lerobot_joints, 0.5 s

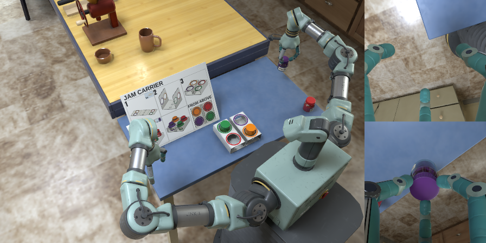R joints 111 60 -103 63 -125 122 -140, 516 -541 976, 0 0 -100, 17 -98 0, 39, tips 0 -28 146, 23 13 146, -24 14 145. L joints 138 63 -120 111 -106 117 -85, 402 359 1038, 0 0 -100, 1 -100 0, 96, tips 0 56 147, 48 -28 147, -48 -28 147. Torso joints 279. Base. Camera -185 633 2143, 49 -36 -79, -62 -78 -3
{"right_j1.pos": 110.5, "right_j2.pos": 60.2, "right_j3.pos": -103.4, "right_j4.pos": 62.8, "right_j5.pos": -125.2, "right_j6.pos": 121.8, "right_j7.pos": -140.1, "right_grip.pos": 27, "right_thumb_x.pos": 0.0, "right_thumb_y.pos": -28.5, "right_thumb_z.pos": 145.8, "right_index_x.pos": 23.1, "right_index_y.pos": 13.4, "right_index_z.pos": 145.7, "right_middle_x.pos": -23.5, "right_middle_y.pos": 13.6, "right_middle_z.pos": 145.5, "left_j1.pos": 138.5, "left_j2.pos": 62.8, "left_j3.pos": -120.4, "left_j4.pos": 110.9, "left_j5.pos": -105.7, "left_j6.pos": 117.5, "left_j7.pos": -85.1, "left_grip.pos": 67, "left_thumb_x.pos": 0.0, "left_thumb_y.pos": 56.2, "left_thumb_z.pos": 147.0, "left_index_x.pos": 48.5, "left_index_y.pos": -28.0, "left_index_z.pos": 147.1, "left_middle_x.pos": -48.0, "left_middle_y.pos": -28.0, "left_middle_z.pos": 147.0, "t1.pos": 278.8, "forward.pos": 0.0, "left.pos": 0.0, "turn_left.pos": 0.0}

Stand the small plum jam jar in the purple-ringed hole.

{"right_j1.pos": 111.0, "right_j2.pos": 62.4, "right_j3.pos": -100.5, "right_j4.pos": 82.5, "right_j5.pos": -124.4, "right_j6.pos": 123.2, "right_j7.pos": -128.8, "right_grip.pos": 17, "right_thumb_x.pos": 0.0, "right_thumb_y.pos": -18.4, "right_thumb_z.pos": 142.1, "right_index_x.pos": 10.9, "right_index_y.pos": 5.7, "right_index_z.pos": 140.7, "right_middle_x.pos": -11.8, "right_middle_y.pos": 6.8, "right_middle_z.pos": 140.8, "left_j1.pos": 138.5, "left_j2.pos": 62.8, "left_j3.pos": -120.4, "left_j4.pos": 110.9, "left_j5.pos": -105.7, "left_j6.pos": 117.5, "left_j7.pos": -85.1, "left_grip.pos": 68, "left_thumb_x.pos": 0.0, "left_thumb_y.pos": 56.4, "left_thumb_z.pos": 147.0, "left_index_x.pos": 48.8, "left_index_y.pos": -28.2, "left_index_z.pos": 147.1, "left_middle_x.pos": -48.2, "left_middle_y.pos": -28.2, "left_middle_z.pos": 147.0, "t1.pos": 278.9, "forward.pos": 0.0, "left.pos": 0.2, "turn_left.pos": 0.0}
